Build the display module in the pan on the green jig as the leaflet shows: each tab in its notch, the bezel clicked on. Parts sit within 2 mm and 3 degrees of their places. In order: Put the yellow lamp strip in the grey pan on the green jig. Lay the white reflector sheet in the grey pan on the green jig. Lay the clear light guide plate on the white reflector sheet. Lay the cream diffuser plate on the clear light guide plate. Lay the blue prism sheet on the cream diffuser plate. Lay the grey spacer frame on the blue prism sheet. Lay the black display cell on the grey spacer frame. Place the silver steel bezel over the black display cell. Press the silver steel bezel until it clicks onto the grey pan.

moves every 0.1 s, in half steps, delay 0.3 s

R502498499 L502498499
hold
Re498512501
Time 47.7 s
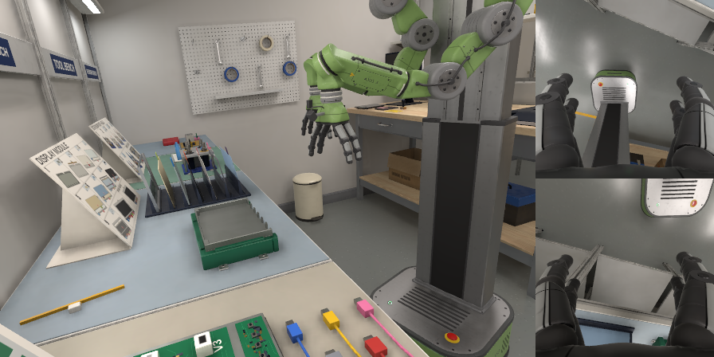C518 R544561562500600499558500419126t518426647i518574647m482574647r482426647e618520553 L543562473500600501441499581126t518574647i518426647m482426647r482574647e616516474

Re496520502
Re496518502 L504498500
Re494516501 Le500498500
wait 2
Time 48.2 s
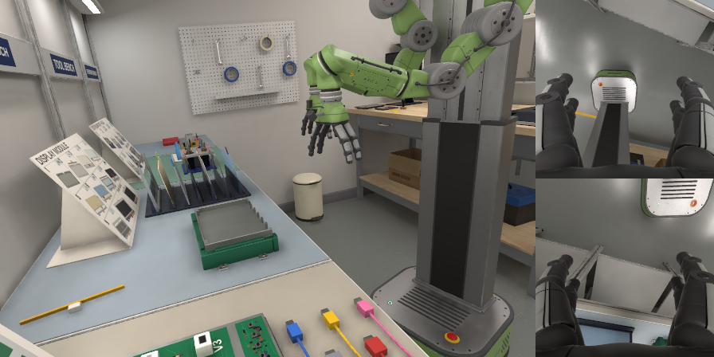C518 R543560562500600499558500419126t518426647i518574647m482574647r482426647e618522553 L543562473500600501441499581126t518574647i518426647m482426647r482574647e616516474

R504500500
hold
B500501499
B501503495
B502506489
B503510483
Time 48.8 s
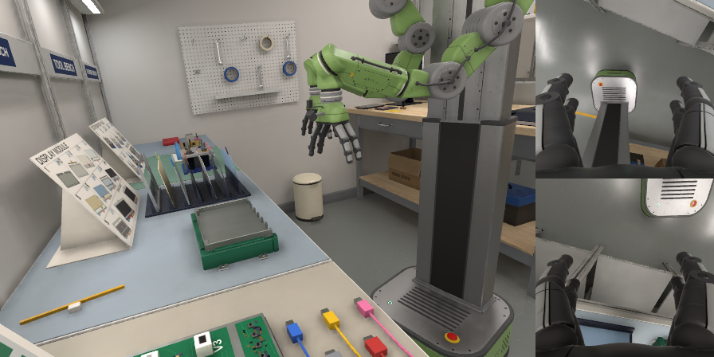C518 R544561562500600499558499419126t518426647i518574647m482574647r482426647e617523553 L543562473500600501441499581126t518574647i518426647m482426647r482574647e617516474

B505514476
B506518469
B507522464
B509525458
B510528452
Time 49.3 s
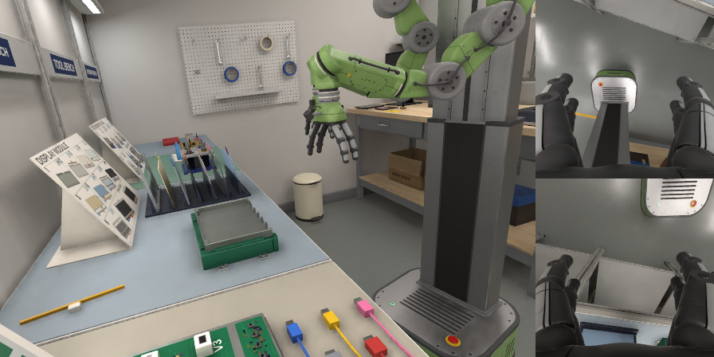C518 R549561564500600499552499415126t518426647i518574647m482574647r482426647e621523549 L541562476500600501447499585126t518574647i518426647m482426647r482574647e615516470

B511531447
B512534442
B514536437
B515539433
B515541429
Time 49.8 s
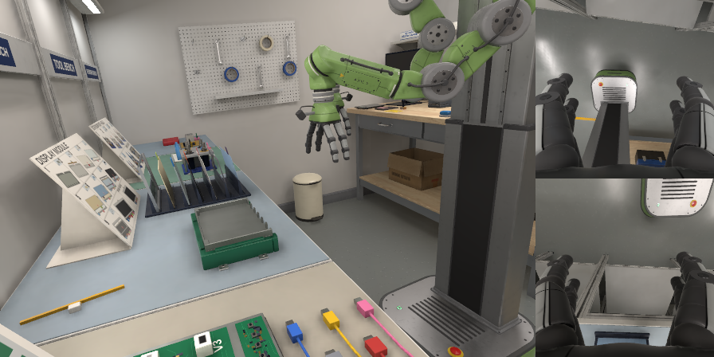C518 R562561567499600499535499406126t518426647i518574647m482574647r482426647e630523539 L538562482501600501464499593126t518574647i518426647m482426647r482574647e609516462

R501498497 L501500497 B516543426
B517545423
B518546420
B518547418
B519548416
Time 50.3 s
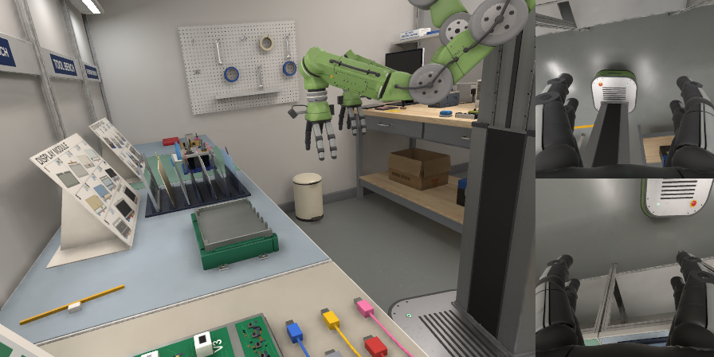C518 R581560567499600499509499400126t518426647i518574647m482574647r482426647e639523521 L535562491501600501491500600126t518574647i518426647m482426647r482574647e598516453

B519549416
B520549415
B519549416
B519548416
B519548417
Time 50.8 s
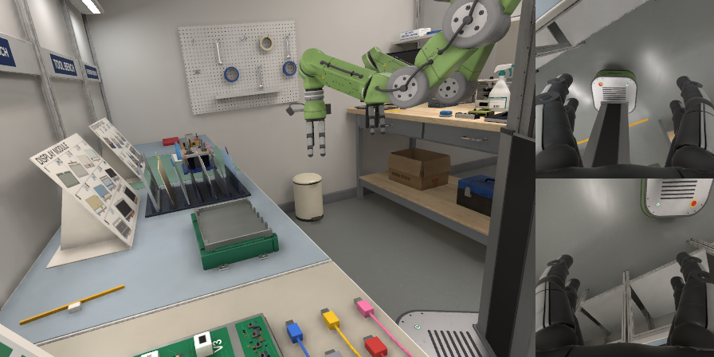C518 R602560560499600500477499403126t518426647i518574647m482574647r482426647e643523498 L535562502501600500523500597126t518574647i518426647m482426647r482574647e583516447

B519547418
B517546421
B517544423
B516543426
B515541430
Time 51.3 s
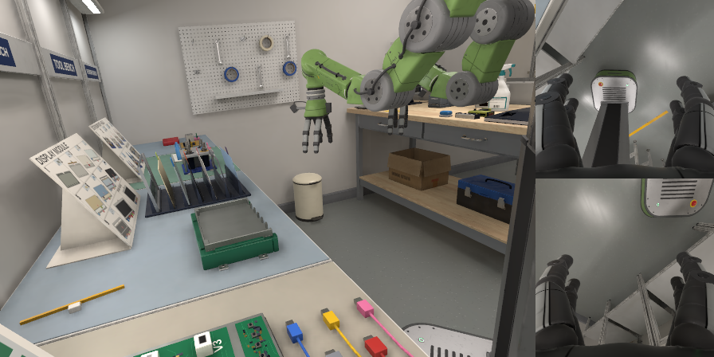C518 R620560547499600500448499415126t518426647i518574647m482574647r482426647e640523475 L538562513501600500551499586126t518574647i518426647m482426647r482574647e567516445

B515539433
B514536437
B512533442
B511530448
B510528453
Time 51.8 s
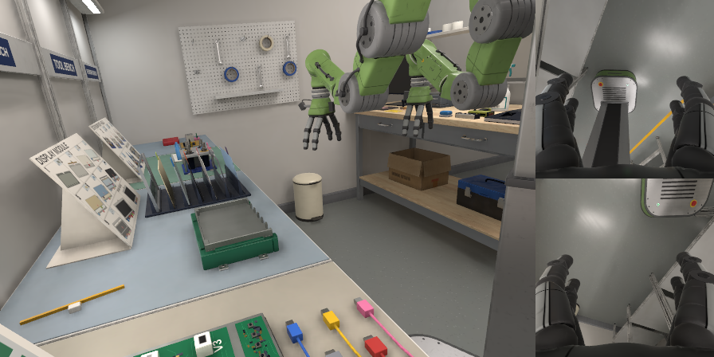C518 R631560532499600500428500431126t518426647i518574647m482574647r482426647e632523458 L543562521501600500572499569126t518574647i518426647m482426647r482574647e553516448

B508525458
B507521464
B506517470
B505514476
B503510483
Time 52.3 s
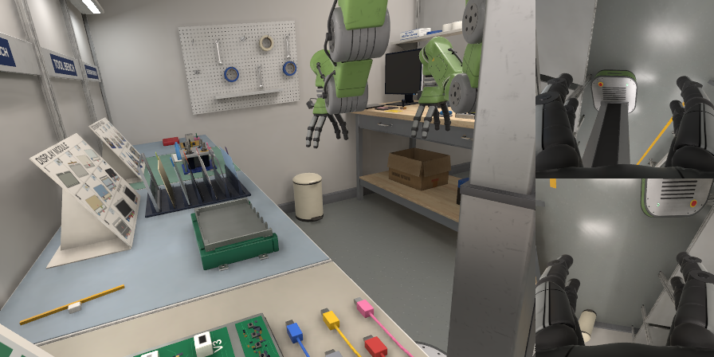C518 R636560521499600500417500445126t518426647i518574647m482574647r482426647e624523448 L547562525501600500583499556126t518574647i518426647m482426647r482574647e545516452

B502506490
hold
hold
hold
Rt500505500i500495500m500495500r500505500 L481492493500492500500t500494500i500506500m500506500r500494500
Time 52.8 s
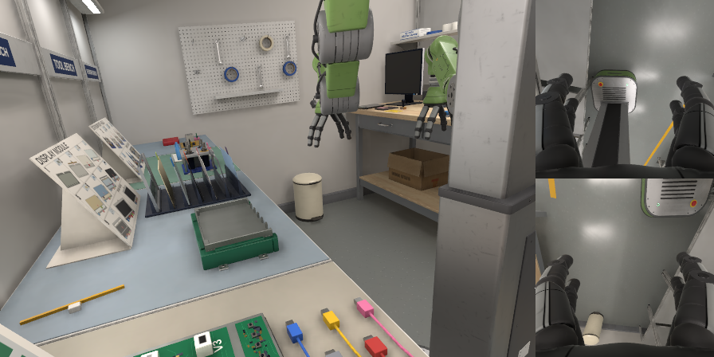C518 R637560517499600500414500449126t518426647i518574647m482574647r482426647e621523445 L549562527501600500586499551126t518574647i518426647m482426647r482574647e543516453

Rt500511500i500489500m500489500r500511500 L459488488499484498500t500489500i500511500m500511500r500489500
Rt500511500i500489500m500489500r500511500 L441488482500478496500t500489500i500512500m500512500r500488500
Rt500509499i500489499m500489499r500511499 L427488477498472496500t500491500i500511500m500511500r500489500
Rt500506500i500489500m500489500r500511500 L416482476498466496500t500494500i500511500m500511500r500489500
Rt500505500i500489500m500489500r500511500 L408478475498464496500t500495500i500511500m500511500r500489500
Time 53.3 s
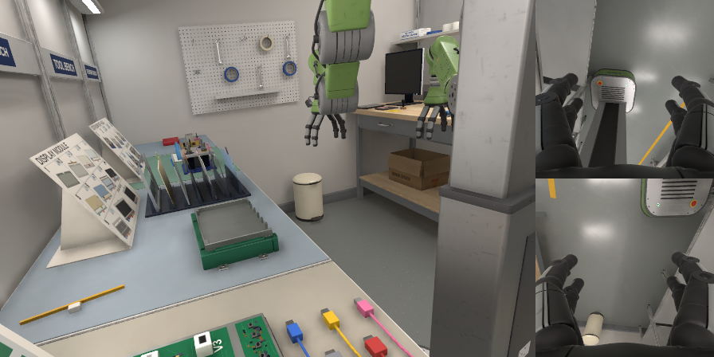C518 R638561518499600500414499449111t518436647i518563647m482563647r482437647e621523445 L542560525502600500580498560111t518564647i518437647m482437647r482563647e539517451

Rt500506500i500488500m500488500r500512500 L407480475498462496500t500495500i500511500m500511500r500489500
Rt500507500i500489500m500489500r500511500 L408480475499462498500t500493500i500511500m500511500r500489500e462486489
Rt500508500i500489500m500489500r500511500 L411482471499462498500t500492500i500511500m500511500r500489500e465478486
Rt500508500i500488500m500488500r500512500 L414484467498462496500t500491500i500512500m500512500r500488500e466478483
Rt500509500i500488500m500488500r500512500 L414486463498462496500t500491500i500512500m500512500r500488500e467480482
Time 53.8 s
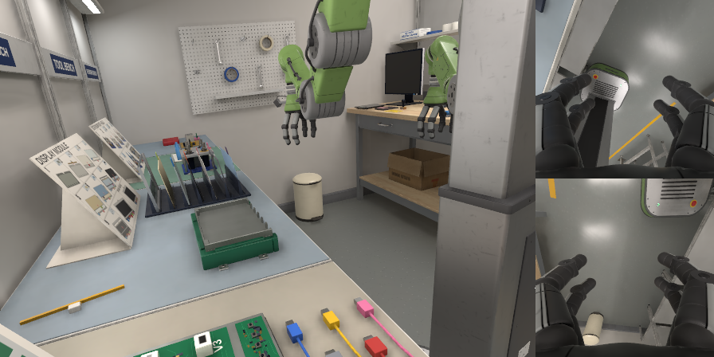C518 R638560518499600500414499449084t518447647i518546647m482546647r482454647e621523445 L518555518506600501555496583085t518554647i518453647m482453647r482547647e529517448

Rt500509500i500488500m500488500r500512500 L416484462498464496500t500491500i500512500m500512500r500488500e468478480
Rt500509500i500488500m500488500r500512500 L418486461499464498500t500492500i500505500m500505500r500495500e468476480
Rt500511500i500488500m500488500r500512500 L420490460499464498500t500490500i500505500m500505500r500495500e470478479
Rt500512500i500487500m500487500r500513500 L420492456501462497500t500488500e472478478
Rt500512500i500494500m500494500r500506500 L421490453501462497500t500492499i500514497m500514497r500486497e471480476
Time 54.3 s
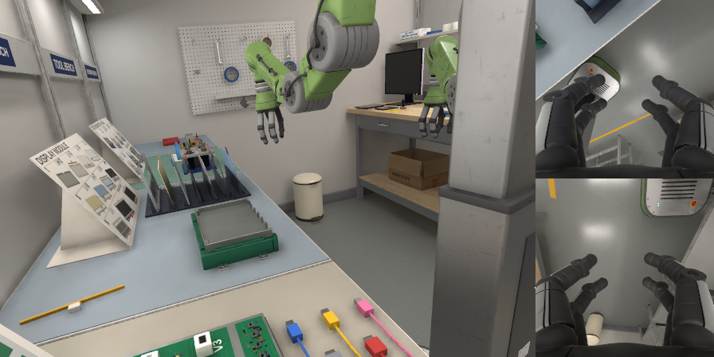C518 R637560517499600500414499449053t518461647i518529647m482529647r482471647e621523445 L496551509510600503523495597054t518540647i518469647m482469647r482531647e520511442

Rt500512500i500494500m500494500r500506500 L422492451500462496500t500498500i500501500m500501500r500499500e472482478
Rt500513500 L425492449500464496500t500499500i500498500m500498500r500502500e472484478
Rt500507498i500486496m500486496r500514496 L429492447501464497500t500499500
Rt500502500i500499500m500499500r500501500 L428492445501462497500
Rt500503499i500497499m500497499r500503499 L430492445501462497500
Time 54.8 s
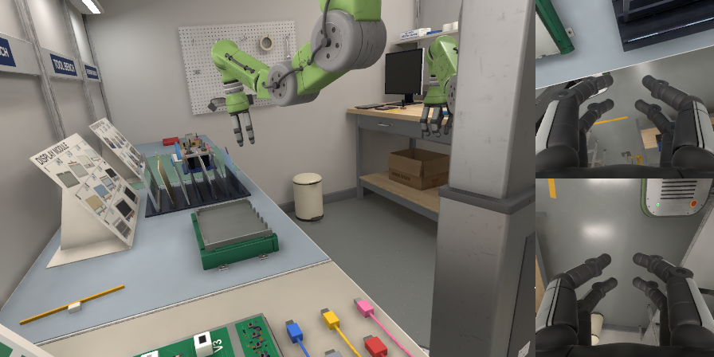C518 R637560517499600500414499449021t518480647i518517647m482517647r482483647e621523445 L475549497512599507487495599039t518530647i518475646m482475646r482525646e512506435

Rt500502500i500505501m500505501r500495501 L432492444501464497500
Rt500501501 L434496438501464497500
Rt500500501i500503501m500503501r500497501 L434498434501462497500
L433496432501462497500
L435496431501462497500
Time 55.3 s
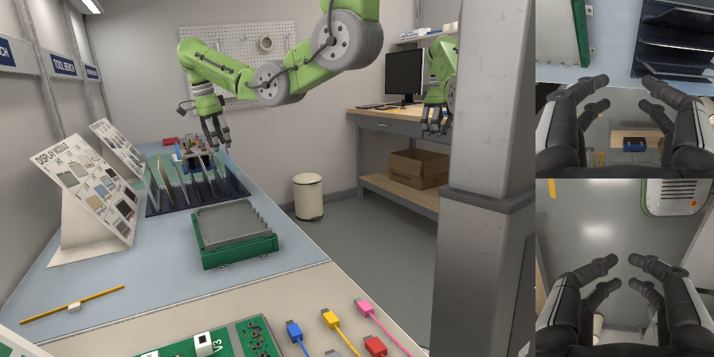C518 R637560517499600500414500449014t518484646i518514646m482514646r482486646e621523445 L456547482512598513453494588040t518528647i518472646m482472646r482528646e505506429

L438498430502464499500
L440500429502464499500
L439496427501462497500
L443496425501462497500
L444496423502462499500
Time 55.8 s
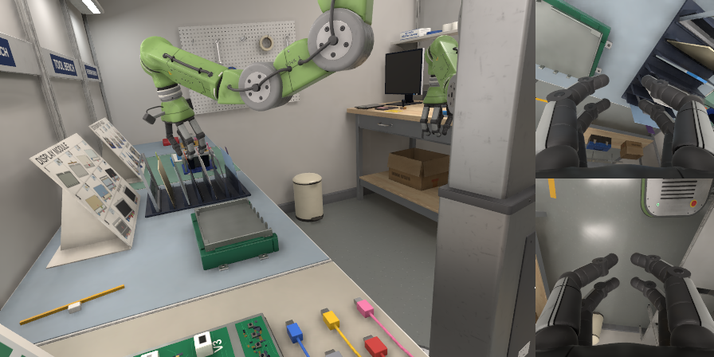C518 R637560517499600501414500449015t518484647i518516647m482516647r482484647e621523445 L438547464509598519425494566040t518528647i518472646m482472646r482528646e498506421

L446496422502462499500
L451498419502464499500
L454500416504464498500
L456498415504464498500
L458496416502464499500
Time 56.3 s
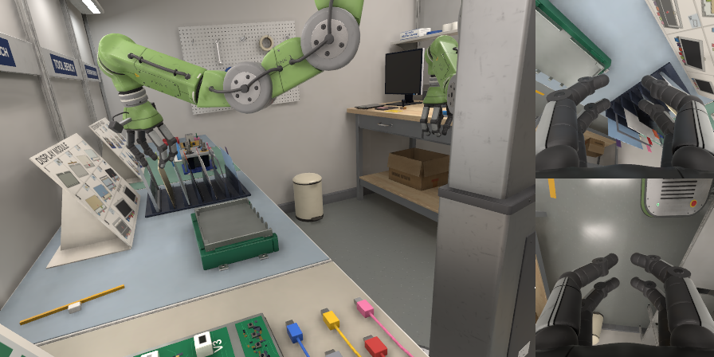C518 R637560517499600501414500449015t518484647i518516647m482516647r482484647e621523445 L422547443505597524407496536040t518528647i518472646m482472646r482528646e490506413

L462496414502464499500
L466496414503466501500
L468496413503468501500
L470496412502468499500
L474498413502468499500
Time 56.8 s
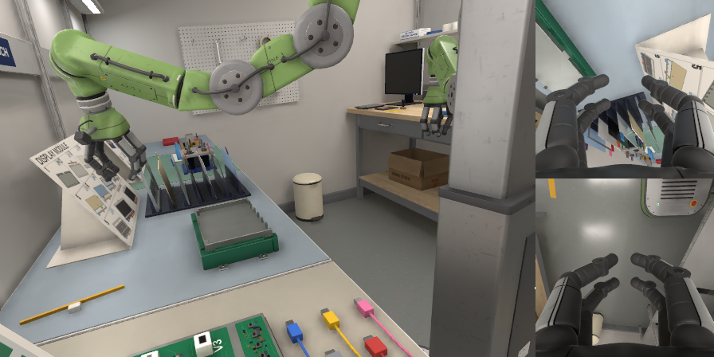C518 R637560517499600501414500449015t518484647i518516647m482516647r482484647e621523445 L410547420498596527400497502040t518528647i518472646m482472646r482528646e485505403

L478498411503468501500
L480500410503468501500
L482500411503470501500
L483500417502472499500
L483500422502472499500
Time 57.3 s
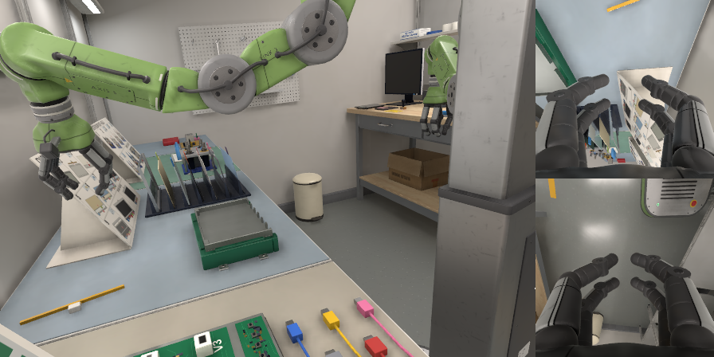C518 R637560517499600501414500449015t518484647i518516647m482516647r482484647e621523445 L402547396490595528404498472040t518528647i518472646m482472646r482528646e481502392

L486498438501478502500
L490498456501484502500
L496498478
hold
hold
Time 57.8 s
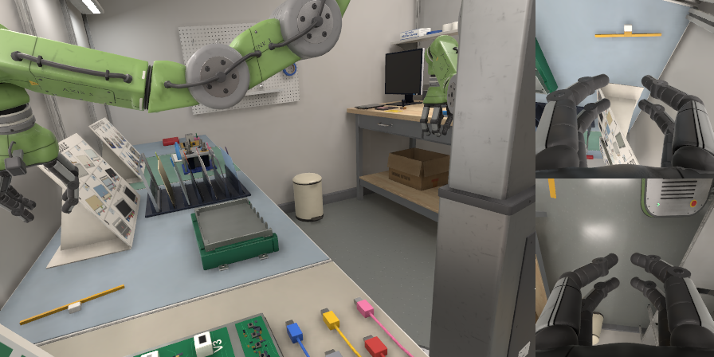C518 R637560517499600501414500449015t518484647i518516647m482516647r482484647e621523445 L397547378485595528412500452040t518528647i518472646m482472646r482528646e478499383

hold
hold
hold
R504500498 L504496500
hold
hold
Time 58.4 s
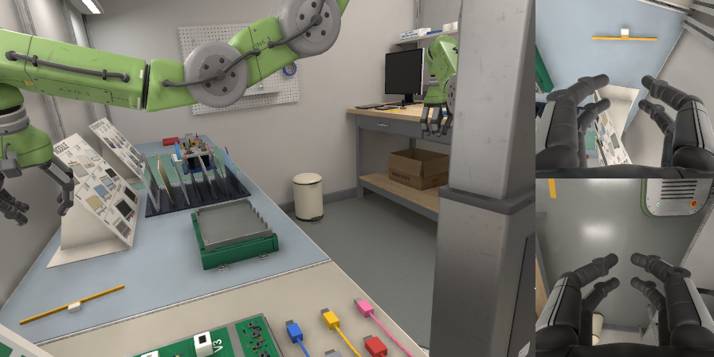C518 R637560517499600501414500449015t518484647i518516647m482516647r482484647e621523445 L397547377484595527413499451040t518528647i518472646m482472646r482528646e478499383

hold
R503502501e500504500 L503500501e497508499
R503510501e500512500 L502510499e497516499
R502524499e500524500 L502522499e498526501
R502536499e499536498 L502534499500498500500e500536500
R502546499e499546498 L503544501e500544500
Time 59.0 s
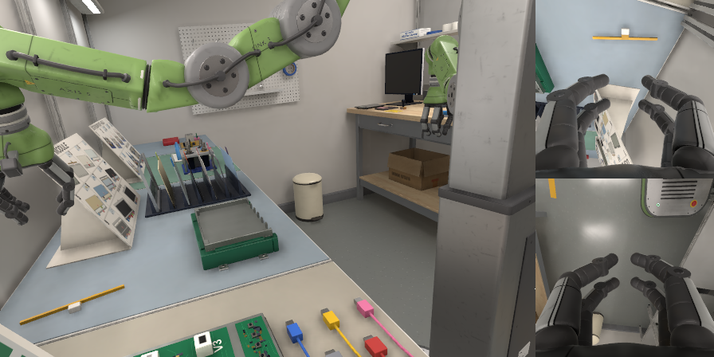C518 R637561517499600501414500449015t518484647i518516647m482516647r482484647e621524445 L397547377484595527413499451040t518528647i518472646m482472646r482528646e478501383

R504556498e499552498 L503552501e500546500
R504554500e499550498 L503550501e500546500
R503548501e500546500 L504546500e500546500
R502544499e500544500 L504542498e500544500
R502542499e500542500 L502540499e497544499
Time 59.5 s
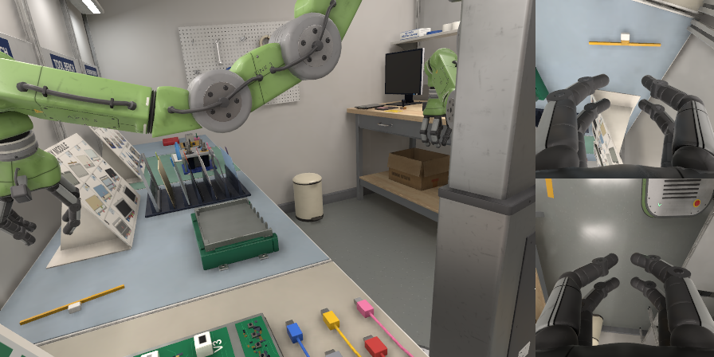C518 R637573517499600500414500449015t518484647i518516647m482516647r482484647e621537445 L397559377484595527413500451040t518528647i518472646m482472646r482528646e478513383

R503544501e500544500 L502542499e497544499
R502544499e500544500 L503542501e498544501
R502542499e500544500 L503540501e500544500
R502546499e499544498 L502542499e500544500
R503546501e500544500 L502542499e499544498
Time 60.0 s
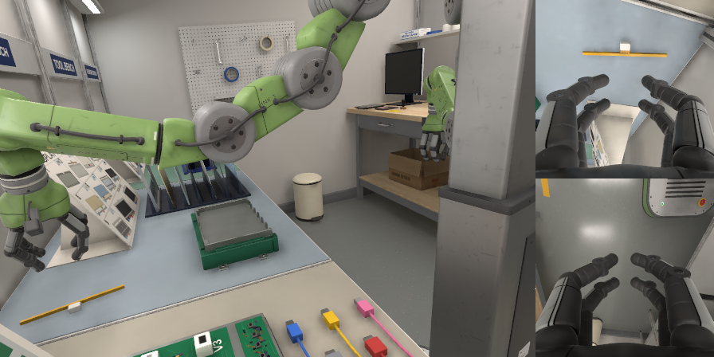C518 R637585517499600501414500449015t518484647i518516647m482516647r482484647e621549445 L397572377484595527413500451040t518528647i518472646m482472646r482528646e478525383

R502542499e500544500 L502540499e498544501
R502538499e500542500 L503536501e498542501
R503530501e501534502 L504528500e497538499
R503518501e501520502 L504516498e497524499
L502504499
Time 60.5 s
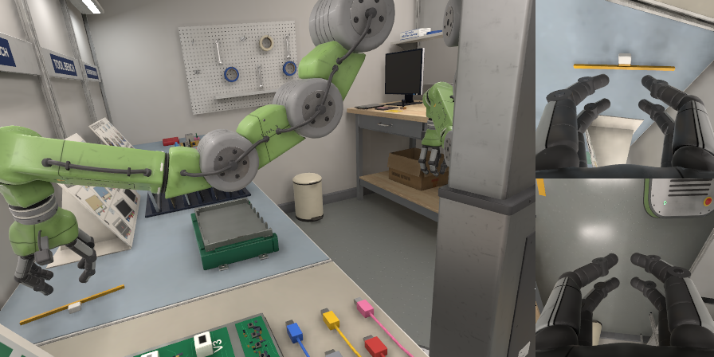C518 R637597517499600501414500449015t518484647i518516647m482516647r482484647e621561445 L397584377484595527413499451040t518528647i518472646m482472646r482528646e478537383

hold
hold
hold
L504512498t500496500i500504500m500504500r500496500
L505522497t500495500i500505500m500505500r500495500
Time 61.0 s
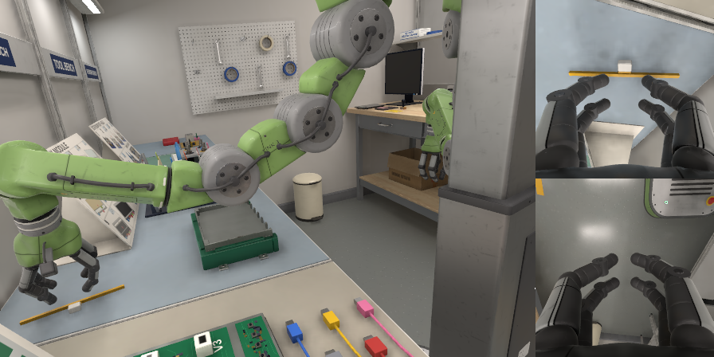C518 R637600517499600501414500449015t518484647i518516647m482516647r482484647e621563445 L397586377484595527413499451040t518528647i518472646m482472646r482528646e478540383

L505526497t500495500
L504522498t500493498i500510497m500510497r500490497
L502518499t500499500i500501500m500501500r500499500
L503514501
L503506501500502500500
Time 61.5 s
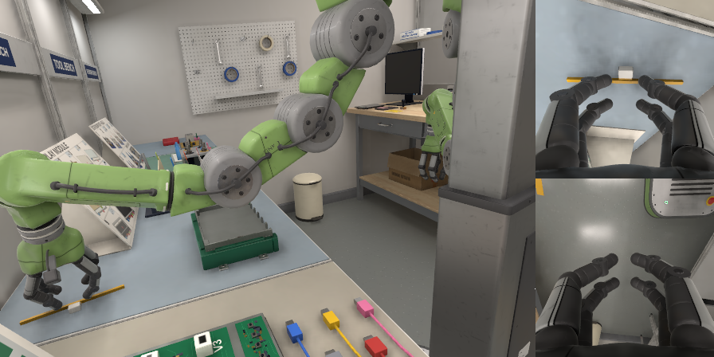C518 R637600517499600501414500449015t518484647i518516647m482516647r482484647e621563445 L397591377484595527413500451030t518523646i518477646m482477646r482523646e479542383

hold
Li500497501
Lt500502501
Lt500499501i500500501m500502500r500498500
Lt500497501i500503501m500504500r500496500
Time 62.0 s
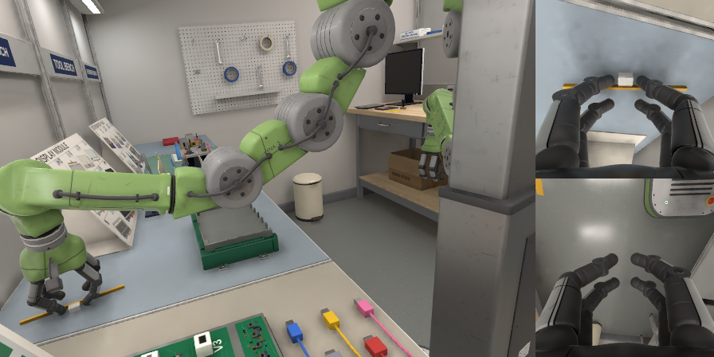C518 R638600517499600501414500449015t518484647i518516647m482516647r482484647e621563445 L397593377484595527413499451026t518521646i518479646m482478646r482522646e479542383

Lt500496500m500504500r500496500
Lt500495500i500504500m500504500r500496500
Lt500495500i500505500m500504500r500496500
Lt500495500m500504500r500496500
Lt500497500i500500501m500504500r500496500
Lt500500499m500504500r500496500
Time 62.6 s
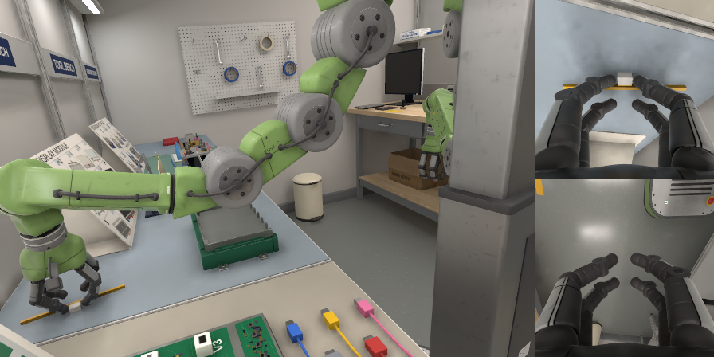C518 R638600517499600501414500449015t518484647i518516647m482516647r482484647e621563445 L397593377484595527413499451019t518516647i518482646m482483646r482517646e479542383

Lm500504500r500496500
Lm500505500r500495500
Li500499500m500505500r500495500
Lt500500501m500505500r500495500
Li500499500m500505500r500495500
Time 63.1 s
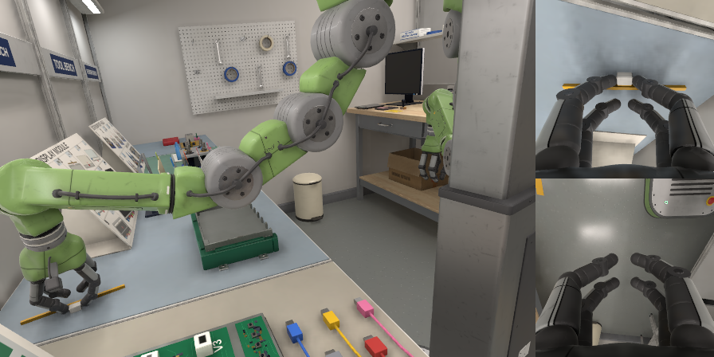C518 R638600517499600501414500449015t518484647i518516647m482516647r482484647e621563445 L397593377484595527413500451018t518517646i518482647m482489646r482511646e479542383

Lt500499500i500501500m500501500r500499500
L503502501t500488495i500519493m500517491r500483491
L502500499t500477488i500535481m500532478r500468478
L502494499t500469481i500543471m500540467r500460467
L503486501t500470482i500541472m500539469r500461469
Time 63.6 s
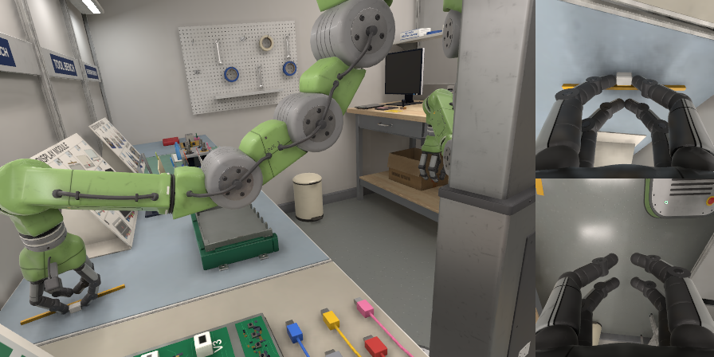C518 R638600517499600501414500449015t518484647i518516647m482516647r482484647e621563445 L397593377484595527413499451016t518515646i518483646m482494646r482506646e479542383

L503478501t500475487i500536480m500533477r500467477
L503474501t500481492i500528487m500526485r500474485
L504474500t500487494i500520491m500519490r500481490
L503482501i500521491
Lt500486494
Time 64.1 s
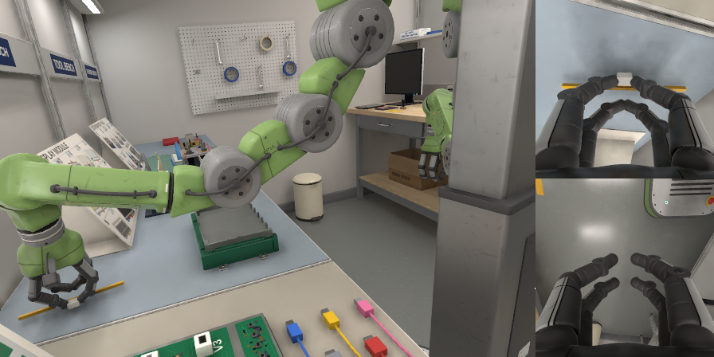C518 R637600517499600501414500449015t518484647i518516647m482516647r482484647e621563445 L397590377484595527413500451014t518514645i518484646m482495645r482505645e479541383

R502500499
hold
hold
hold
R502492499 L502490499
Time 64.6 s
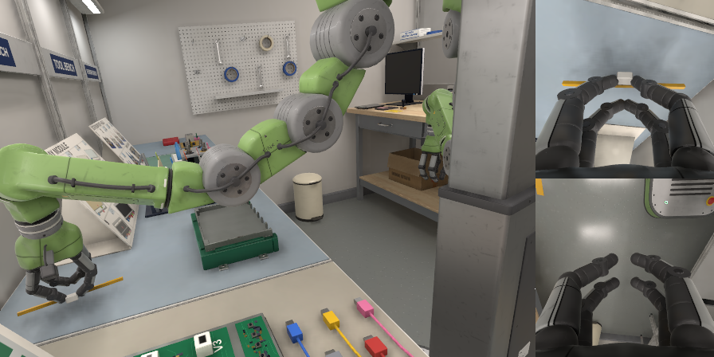C518 R637600517499600501414500449015t518484647i518516647m482516647r482484647e621563445 L397588377484595527413500451014t518515646i518484646m482495645r482505645e478540383

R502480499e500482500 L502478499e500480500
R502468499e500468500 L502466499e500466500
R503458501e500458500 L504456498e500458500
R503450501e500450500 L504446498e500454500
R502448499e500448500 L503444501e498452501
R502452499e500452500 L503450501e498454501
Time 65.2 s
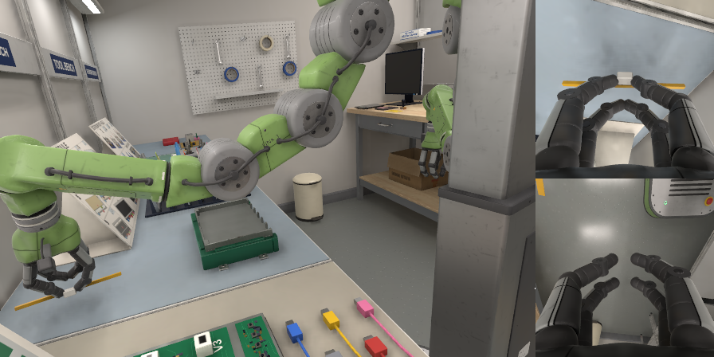C518 R637595517499600501414500449015t518484647i518516647m482516647r482484647e621557445 L397582377484595527413500451014t518515646i518484646m482495645r482505645e478534383

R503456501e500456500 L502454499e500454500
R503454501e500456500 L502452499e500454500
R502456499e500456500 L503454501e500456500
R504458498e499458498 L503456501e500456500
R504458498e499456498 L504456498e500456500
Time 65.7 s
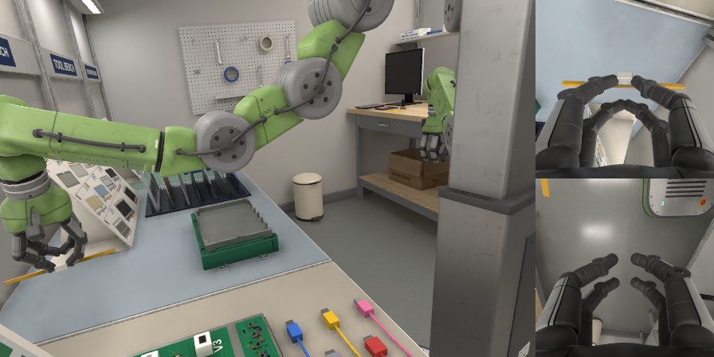C518 R637581517499600501414500449015t518484647i518516647m482516647r482484647e622544446 L397569377484595527413500451014t518515646i518484646m482495645r482505645e478521383

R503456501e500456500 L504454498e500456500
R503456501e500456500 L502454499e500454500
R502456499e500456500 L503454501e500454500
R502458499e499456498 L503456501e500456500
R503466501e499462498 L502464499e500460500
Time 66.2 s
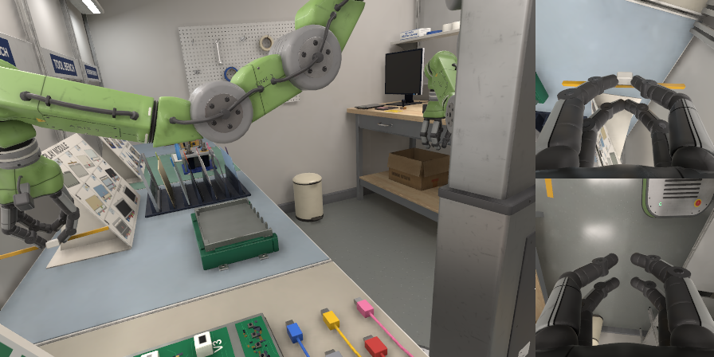C518 R637569517499600501414500449015t518484647i518516647m482516647r482484647e621532445 L397557377484595527413500451014t518515646i518484646m482495645r482505645e478509383

R503478501e499472498 L502474499e500468500
R502490499
hold
hold
hold
